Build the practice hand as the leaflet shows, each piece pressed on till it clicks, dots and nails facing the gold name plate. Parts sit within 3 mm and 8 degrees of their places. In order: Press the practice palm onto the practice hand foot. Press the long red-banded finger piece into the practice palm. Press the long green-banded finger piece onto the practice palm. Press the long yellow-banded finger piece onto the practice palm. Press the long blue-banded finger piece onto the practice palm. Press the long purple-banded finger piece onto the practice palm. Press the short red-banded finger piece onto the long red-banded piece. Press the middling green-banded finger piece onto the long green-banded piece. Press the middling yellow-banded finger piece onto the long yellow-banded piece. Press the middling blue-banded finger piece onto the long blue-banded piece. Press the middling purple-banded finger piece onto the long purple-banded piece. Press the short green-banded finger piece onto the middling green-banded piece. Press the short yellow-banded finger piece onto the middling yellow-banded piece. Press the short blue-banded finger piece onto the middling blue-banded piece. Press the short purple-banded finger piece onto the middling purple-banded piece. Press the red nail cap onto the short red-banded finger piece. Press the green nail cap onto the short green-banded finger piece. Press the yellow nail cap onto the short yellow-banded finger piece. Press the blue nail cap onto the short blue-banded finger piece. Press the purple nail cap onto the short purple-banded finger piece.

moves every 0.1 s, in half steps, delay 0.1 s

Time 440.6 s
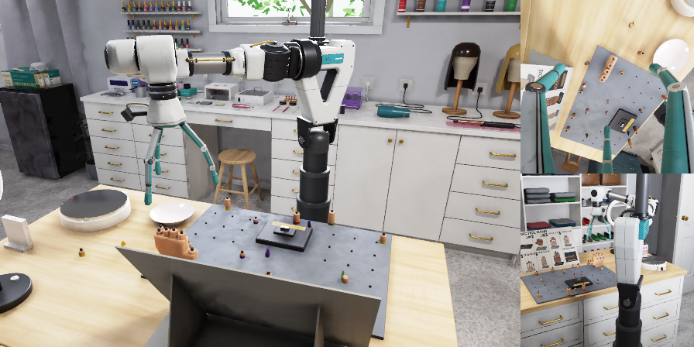C524 R446596457502600499537500593175t500404700i583548700m417548700e422538543

R498504495501490503500
R499502497501492503500
R500500500
hold
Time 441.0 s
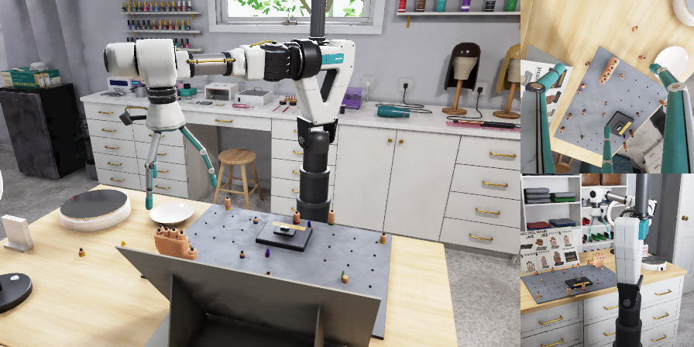C524 R446597456500600500532500595175t500404700i583548700m417548700e423538541

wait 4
R502494505
R504494506
hold
hold
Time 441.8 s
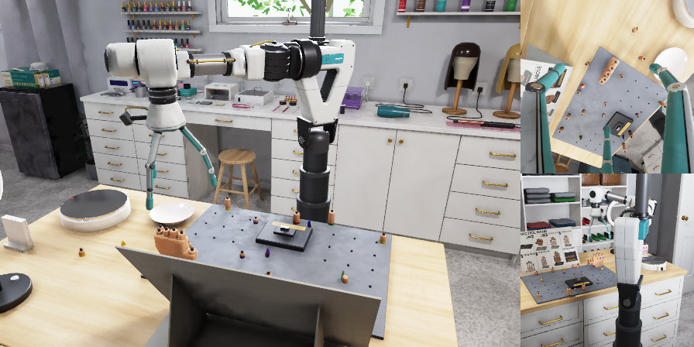C524 R446597456500600500532500595175t500404700i583548700m417548700e423538541

hold
R500510504t500501500i499500500m501500500
R497526505t500507500i494497500m506497500
R494544508t500512500i490494500m510494500
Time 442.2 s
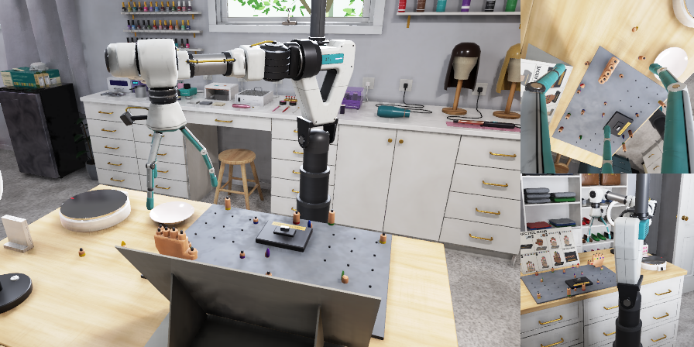C524 R446597456500600500532500595175t500405700i582548700m418548700e422538541

R489556510t500511500i490494500m510494500
R485564513t500511500i491494500m509494500
R484568515t500511500i491494500m509494500
R487568514t500511500i491495500m509495500
